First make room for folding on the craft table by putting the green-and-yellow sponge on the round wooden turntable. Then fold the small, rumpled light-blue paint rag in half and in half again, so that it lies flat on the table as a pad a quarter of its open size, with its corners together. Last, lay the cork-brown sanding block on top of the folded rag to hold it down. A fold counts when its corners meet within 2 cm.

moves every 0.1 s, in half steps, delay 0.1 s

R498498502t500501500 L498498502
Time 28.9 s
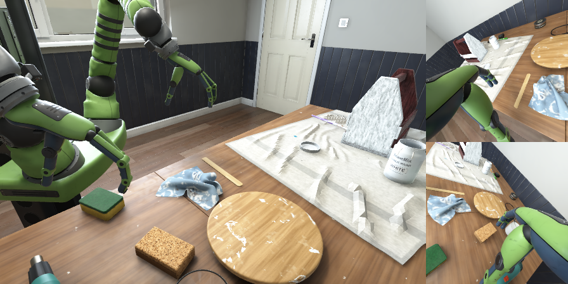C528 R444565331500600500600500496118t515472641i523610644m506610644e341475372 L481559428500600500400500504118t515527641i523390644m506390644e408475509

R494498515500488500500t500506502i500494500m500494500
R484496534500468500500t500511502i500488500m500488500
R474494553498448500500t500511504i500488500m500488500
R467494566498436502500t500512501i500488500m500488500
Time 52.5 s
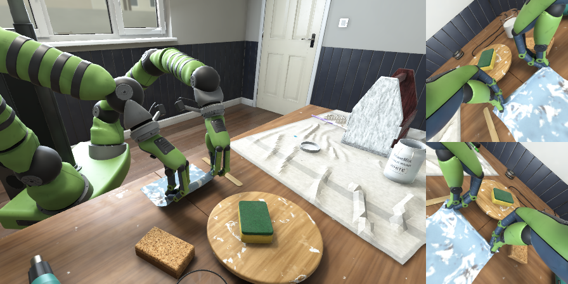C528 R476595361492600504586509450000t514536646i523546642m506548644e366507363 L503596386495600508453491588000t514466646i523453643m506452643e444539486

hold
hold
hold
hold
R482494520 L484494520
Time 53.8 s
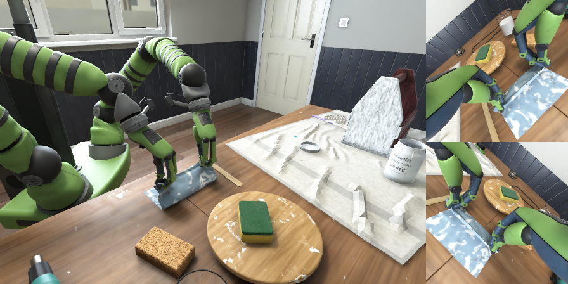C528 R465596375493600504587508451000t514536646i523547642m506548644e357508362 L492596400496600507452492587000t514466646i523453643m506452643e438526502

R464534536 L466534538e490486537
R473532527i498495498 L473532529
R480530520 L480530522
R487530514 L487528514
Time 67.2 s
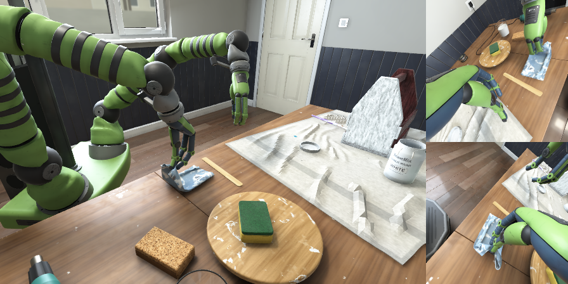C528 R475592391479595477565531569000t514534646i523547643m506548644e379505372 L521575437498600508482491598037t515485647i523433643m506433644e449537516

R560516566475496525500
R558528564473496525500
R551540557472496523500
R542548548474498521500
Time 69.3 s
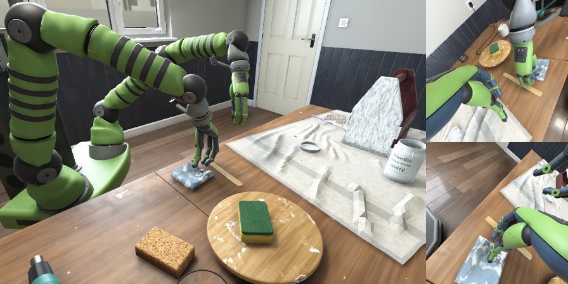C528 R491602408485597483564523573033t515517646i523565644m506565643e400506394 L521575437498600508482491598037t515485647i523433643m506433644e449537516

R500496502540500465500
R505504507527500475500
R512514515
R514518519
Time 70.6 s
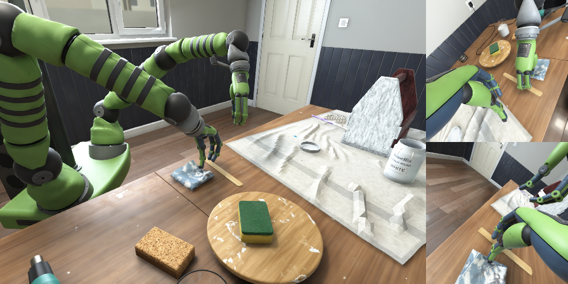C528 R496603413505600506566492575035t515516646i523566644m506566643e394506379 L521575437498600508482491598037t515485647i523433643m506433644e449537516

R484418429498494502500t500484498i500516500m500516500
R473446388496490502500t501483497i500517500m500517500
R466468359494490505500t501487498i500513500m500513500
R463476351494488505500i500507500m500507500
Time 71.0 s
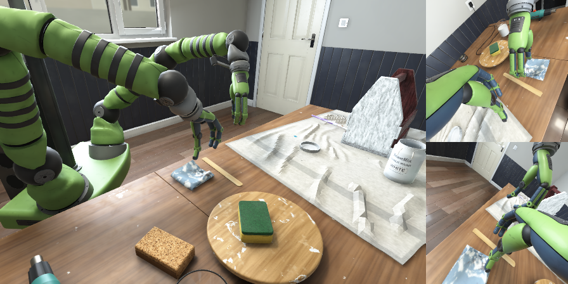C528 R494589403505600505564493577071t515498645i523584644m506585644e387505375 L521575437498600508482491598037t515485647i523433643m506433644e449537516

R461478349494488505500t500497499
R461480349494488505500
R461480349494488505500
R463480351494488505500
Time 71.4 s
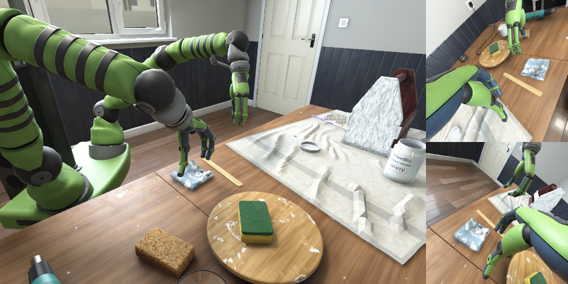C528 R487585377503600502558497581086t515490643i523591644m506592644e384507368 L521575437498600508482491598037t515485647i523433643m506433644e449537516

R463480351494488505500
R463486355494488505500e544508501
R467508367494490505500e553510504
R471532387494492503500e559514501
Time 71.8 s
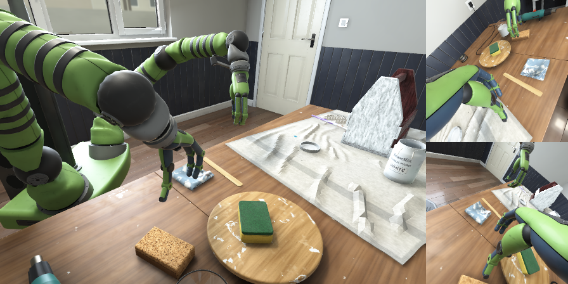C528 R481582350500600500552500585086t515491643i523591644m506592644e387508366 L521575437498600508482491598037t515485647i523433643m506433644e449537516

R478556416
R483564444
R490558467
R494546481
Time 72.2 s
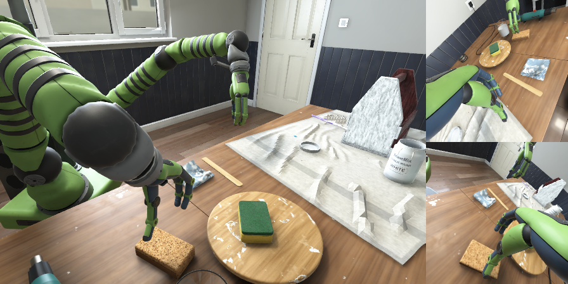C528 R477590333499600498549502587086t515491643i523591644m506592644e396510366 L521575437498600508482491598037t515485647i523433643m506433644e449537516

R495526491
hold
R498500502
hold
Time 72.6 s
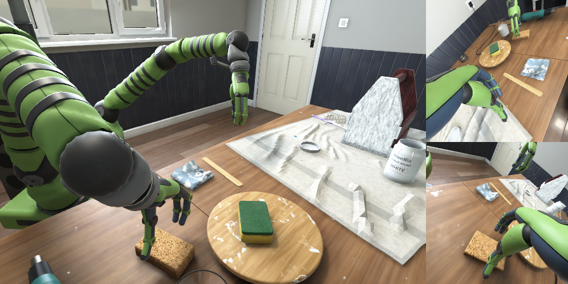C528 R476596330499600498549503587086t515491643i523591644m506592644e398511365 L521575436498600508482491598037t515485647i523433643m506433644e449537516

hold
R498512502t500501501i500499500 L481504492500494500500
R498528502500498500500t500505502i500497500m500498500 L460510480500486500500
R496540502t500502500i500498500 L434518465502476500500
R496542502500498500500t500502501i500498500m500499500 L416526455502470502500e453452515
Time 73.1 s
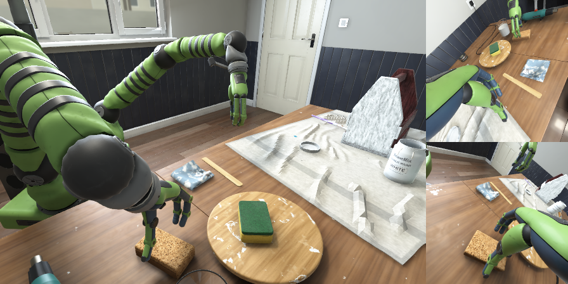C528 R476598331499600498549503587083t515492644i523590644m506591644e399512365 L518576435498600508479491597037t515485647i523433643m506433644e448535518

R496536500500498500500t500508502i500493499m500496499 L399532443502464502500e446446506
R498528502t500502500i500498500m500497500 L390536438502460502500
Rt499505500i500494500m500492500 L388534438504460502500
R498506502t500496498i500491500m500489500 L393534442504460502500
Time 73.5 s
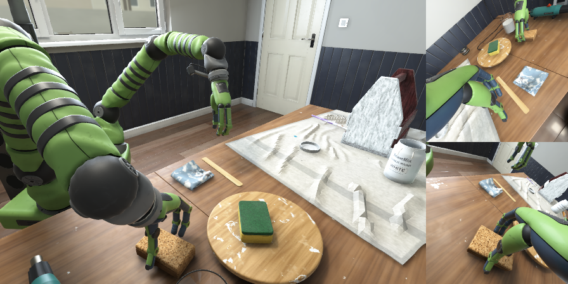C528 R476605331499600498548503588073t516498645i523585643m506587643e402513365 L503582426495599510460489591037t515485647i523433643m506433644e439526519

Ri500489500m500488500 L408536450502464500500
Rt500506502i500499500m500501500 L423538459502470500500
Rt500517503i499498499m500503499 L442544468500482500500
Rt500526505i499493499m500501499 L457546475
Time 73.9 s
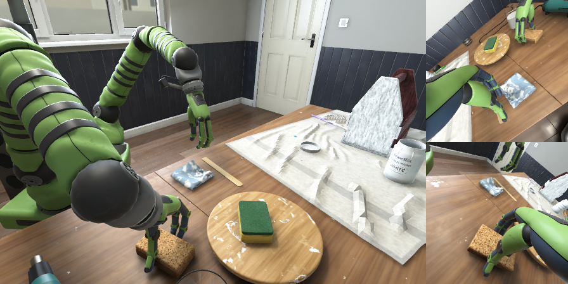C528 R476606331499600498547502588070t515494644i523579644m506579644e402513365 L486588416492599510441487580037t515485647i523433643m506433644e429518514

Ri499488498m500495499 L472544483
Ri499484498m500491499 L481536488
Rt501517502m500490498 L489522495
hold
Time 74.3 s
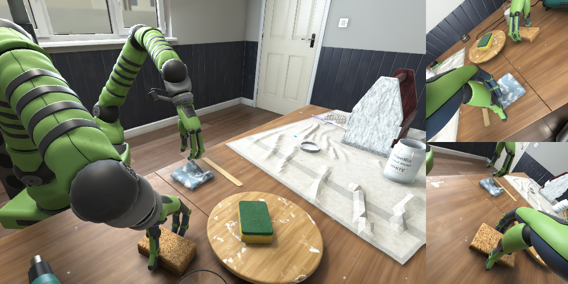C528 R476606331499600498547502588066t515503646i523584644m506584644e402513365 L480596412492599510438487577037t515485647i523433643m506433644e427517511

hold
hold
L498506502
L496512504
L495518507
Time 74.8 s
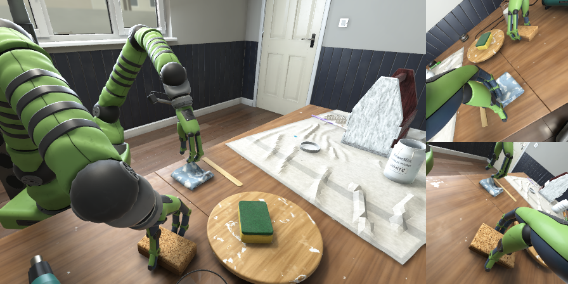C528 R476606331499600498547502588066t514502646i523583644m506583644e402513365 L479598412492599510438487577037t515485647i523433643m506433644e427517510

L493520509
L493520511
L493520513
L496516515
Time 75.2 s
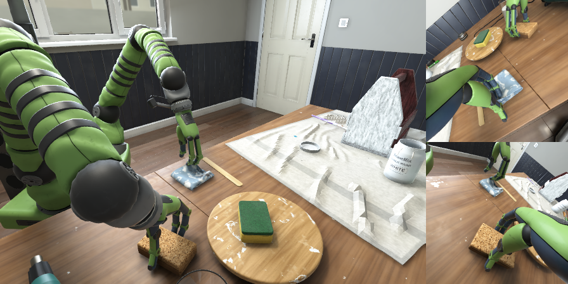C528 R476606331499600498548502588066t514502646i523583644m506583644e402513365 L479601413492599510438487577037t515485647i523433643m506433644e427517511

L496516515
L497514512
R498498500 L499514510
R500486502 L499512506
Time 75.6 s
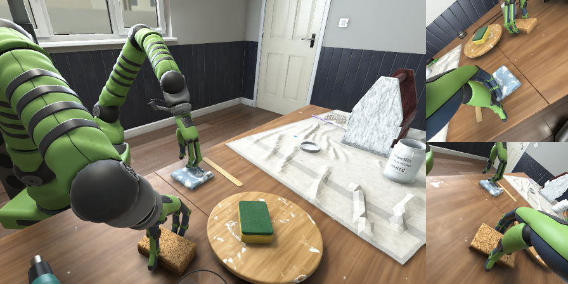C528 R476606331499600498548502588066t514502646i523583644m506583644e402513365 L478604415492599510438487578037t515485647i523433643m506433644e427517512

R500468504t502518502m500492498 L498512504
R501448508
R499434512 L498500502
R501424524 L498476502
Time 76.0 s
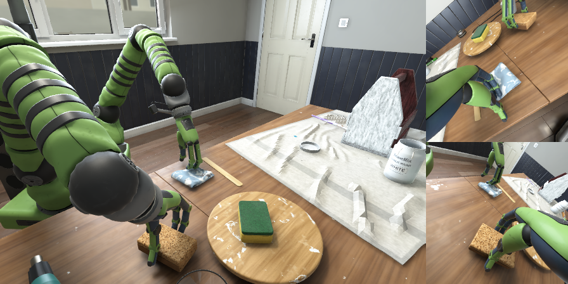C528 R476602331499600498548503588066t515501646i523583644m506583644e401512365 L478607416492599510438487577037t515485647i523433643m506433644e427517512

R505418540500502500500 L500450502
R507430564500506500500 L507422505
R512448583500512500500 L519412512500504500500
R515470599500516500500 L549416527498514498500
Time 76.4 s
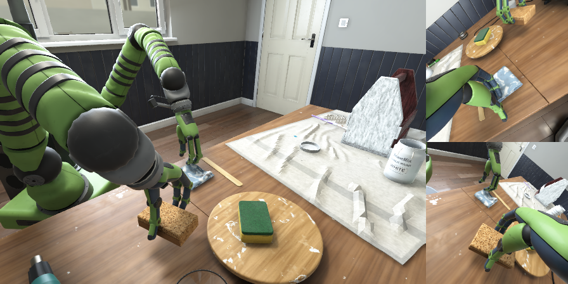C528 R477589337499600498549503587066t515501646i523583644m506583644e393510365 L478600416492599510438487577037t515485647i523433643m506433644e426516513

R516484605500516500500 L583430543498526498500
R516492605500516500500 L611440556496536498500e567548537
R514494601500514500500 L624446562496538498500e578560531
R513494593500514500500 L622450563496538498500
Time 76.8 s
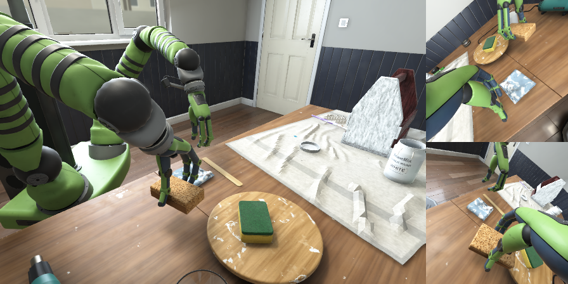C528 R480586354498600497556503582066t515501646i523583644m506583644e384507365 L491587422494599510448488585037t515485647i523433643m506433644e431519518

R510494587500512498500 L613454559496534498500
R509494576502510498500 L598460551498530498500
R508496568502510498500 L581466543498526498500
R508496555500508500500 L560474531500520498500
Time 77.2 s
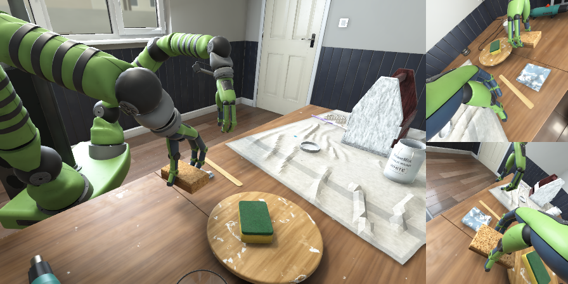C528 R482585369498600497563503578066t515501646i523583644m506583644e379507365 L511579432496600509467491594037t515485647i523433643m506433644e443530521

R505496546500506500500 L543482525500514500500
R503496530 L526488513
L511494507
hold
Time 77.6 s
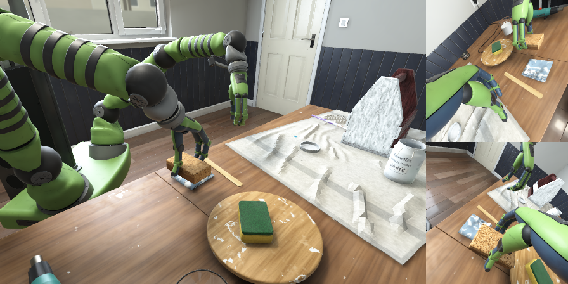C528 R483585378498600498566503575066t515501646i523583644m506583644e379507365 L521576437497600508477491597037t515485647i523433643m506433644e449536517

hold
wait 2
R498498500t502518502m499493499
R498498498
hold
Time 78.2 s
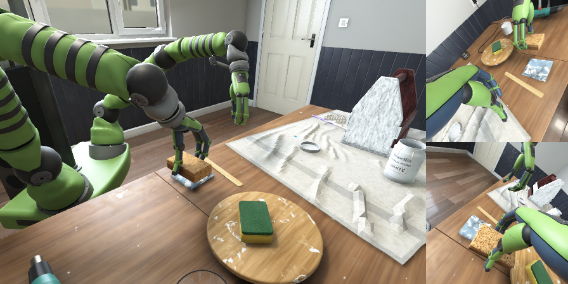C528 R484585378498600498566503575067t515501645i523583644m506583644e379507365 L521575437497600509477491597037t515485647i523433643m506433644e449536517

hold
hold
R497502525
R498508549
R496514575
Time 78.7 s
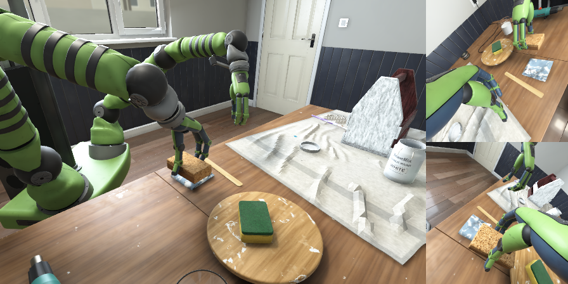C528 R484585378498600498566503575067t516501645i523583644m505583644e379507365 L521575437497600509477491597037t515485647i523433643m506433644e449536517

R498520587
R500526587
R502534574
R506544556e528494531
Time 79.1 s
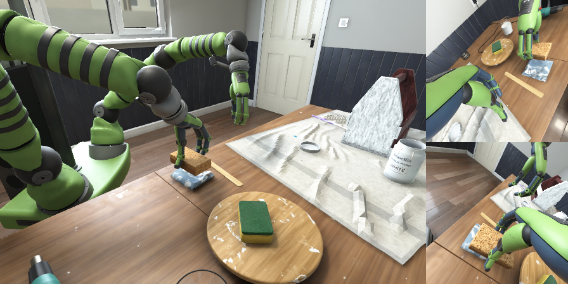C528 R483589392498600498566503575067t516501645i523583644m505583644e379506367 L521575437497600509477491597037t515485647i523433643m506433644e449536517

R510552537
R509550523
R508542515
R505534509
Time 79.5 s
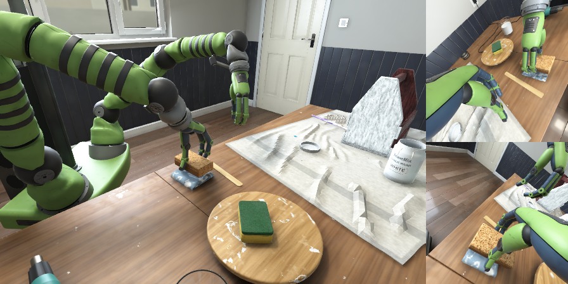C528 R485597400498600498566503575067t516502645i523583644m505583644e384505372 L521575437497600509477491597037t515485647i523433643m506433644e449536517

R505526509t500517503m501492499
R505522509
R505520507t500513502i499488498m500494499
R503512506t501504501i500496500m499498500
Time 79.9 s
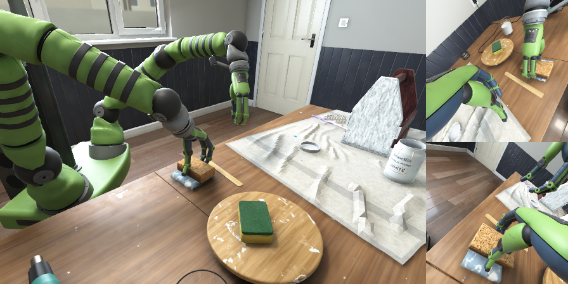C528 R486603401498600498566503575066t515501645i523583644m506583644e388505375 L521575437497600509477491597037t515485647i523433643m506433644e449536517

Rt501500500i500501500m499501500
Rt501499500i500502500m500502500
Rt500499500i500502500m500502500
Rt500498500i500502500m500502500
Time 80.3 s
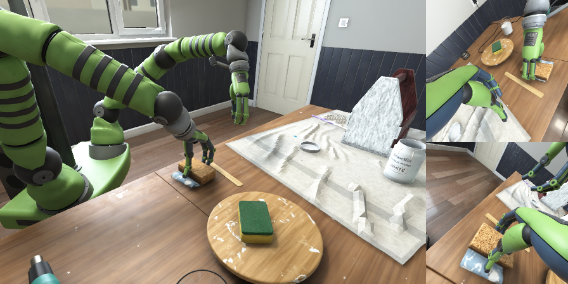C528 R487604402498600498566503575071t516499645i523585644m505585644e389506375 L521575437497600509477491597037t515485647i523433643m506433644e449536517

Rt500494499i500505500m500505500
Rt500494498m500503499
Ri500501500
Rt500499500
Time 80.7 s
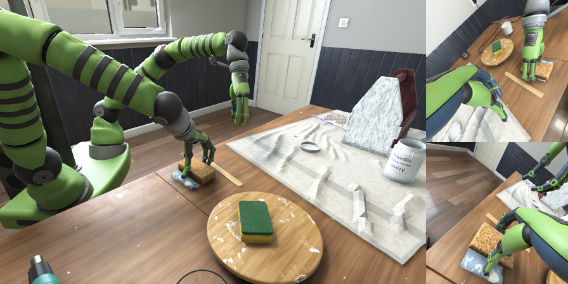C528 R487605402498600498566503575080t516494644i523590644m506589644e389506375 L521575437497600509477491597037t515485647i523433643m506433644e449536517

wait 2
R498474500
R498448500
R496420500
R488404499
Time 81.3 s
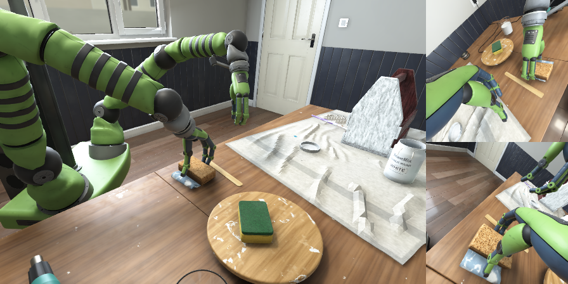C528 R487601402498600498566503575081t516493644i523589644m506589643e388505374 L521575437497600509477491597037t515485647i523433643m506433644e449536517

R462404500
R432410500500502500500
R407422499
R399434497
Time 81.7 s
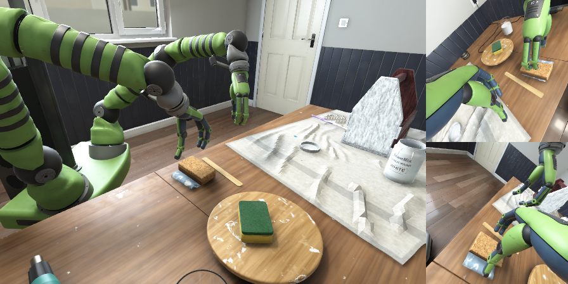C528 R482585402498600498566503575081t515493644i523589644m506589643e377506367 L521575437497600509477491597037t515485647i523433643m506433644e449536517

R405446497
R419456499e434534435
R438464501
R454474501
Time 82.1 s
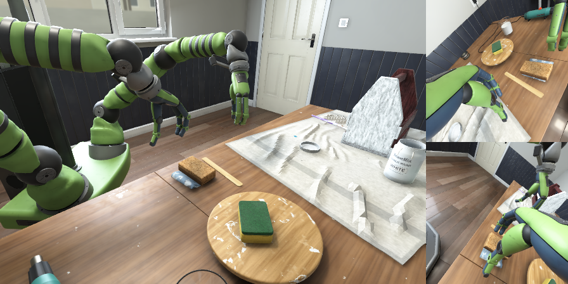C528 R466575401499600498566502575081t515493644i523589644m506589643e362512352 L521575437497600509477491597037t515485647i523433643m506433644e449536517

R472484501
hold
hold
hold
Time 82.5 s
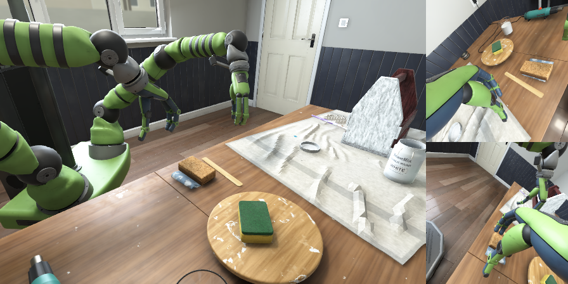C528 R460572401498600498566503575081t515493644i523589644m506589643e357515348 L521575437497600509477491597037t515485647i523433643m506433644e449536517

R498498500
hold
hold
hold
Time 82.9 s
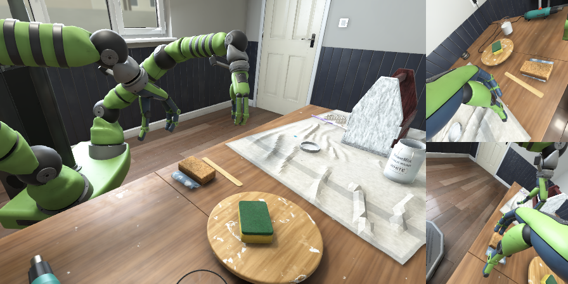C528 R460572401498600498566503575081t515493644i523589644m506589643e357515348 L521575437497600509477491597037t515485647i523433643m506433644e449536517

hold
hold
hold
hold
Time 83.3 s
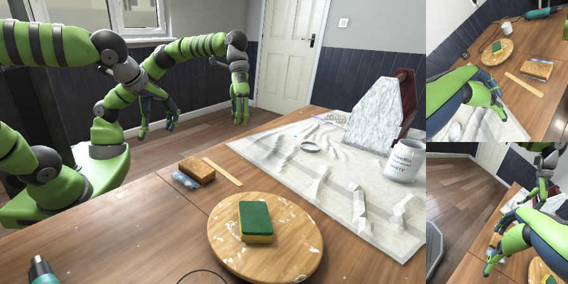C528 R460572401498600498566503575081t515493644i523589644m506589643e357515348 L521575437497600509477491597037t515485647i523433643m506433644e449536517

done
